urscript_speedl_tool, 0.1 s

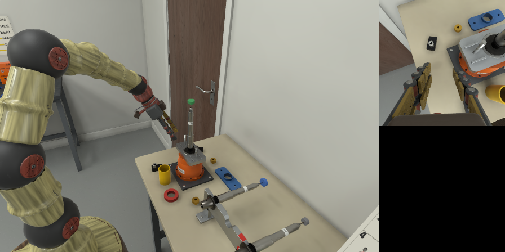R -69 543 851, 50 87 7, 13 0 -99, 44. Camera 1506, 1 51 86, 100 -2 0

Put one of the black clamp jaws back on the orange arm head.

speedl(in_tool([0.137, -0.071, 0.167, -0.15, -0.60, 0.31]), a=5)
rq_move(170)
